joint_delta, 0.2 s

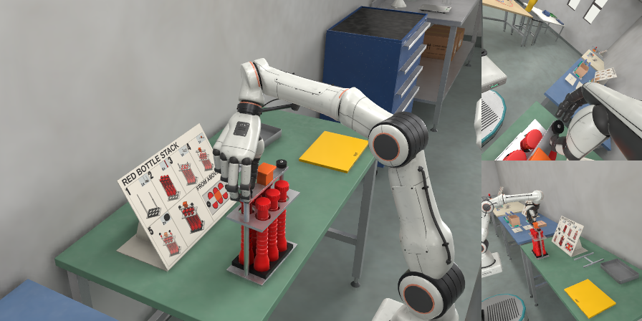R joints 11 16 75 -12 129 -156, 548 18 295, -1 0 -100, -20 98 0, 41, tips 21 35 176, 34 97 178, 9 97 177, -14 57 93, -31 55 85. Torso joints 455. Base. Camera -76 1024 1052, 47 -73 -49, -84 -54 0

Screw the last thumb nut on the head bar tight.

R500499501501499500499t500502500i500499500m500499500r500500500l500500500 B500500500
